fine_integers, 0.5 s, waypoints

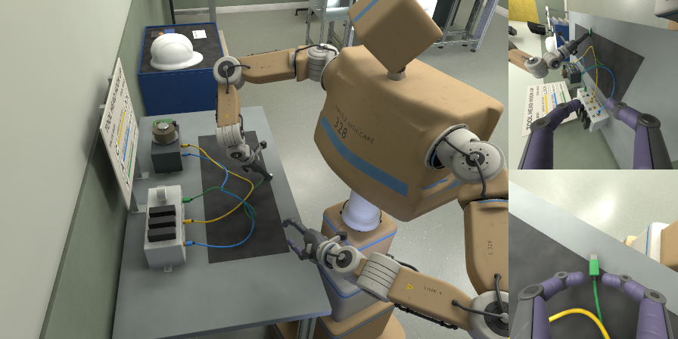R 188 -340 28, -53 -11 -84, -20 98 0, 23, tips 0 -20 130, 0 19 131. L 331 60 194, 11 -88 -45, -6 45 -89, 36, tips 0 26 146, 0 -26 146. Base. Camera 696 582 975, -34 -67 -66, -89 46 -1
18793,-33987,2814,2642,-25580,758,2281,0,-1992,13038,0,1948,13099,33129,6049,19381,-1634,26179,-16054,3599,0,2640,14589,0,-2620,14640,0,0,0

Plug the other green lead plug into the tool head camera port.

17631,-34157,1665,3162,-25508,902,2296,0,-1988,13046,0,1938,13106,33128,6056,19383,-1632,26185,-16044,3629,0,2626,14587,0,-2690,14647,-1,2,0
